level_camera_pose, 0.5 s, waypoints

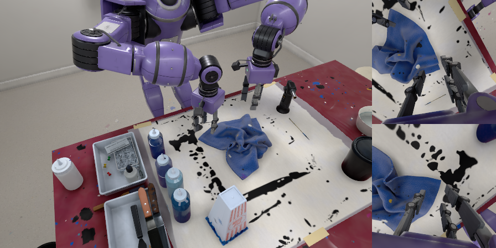R 57 649 611, 0 100 0, -79 0 61, 46. L 233 590 681, 0 100 0, 4 0 100, 47. Camera 708, -2 72 69, 100 3 0
R514662403500600500421500561046 L558648420500600500504500600047

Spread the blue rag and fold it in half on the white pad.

R514671404
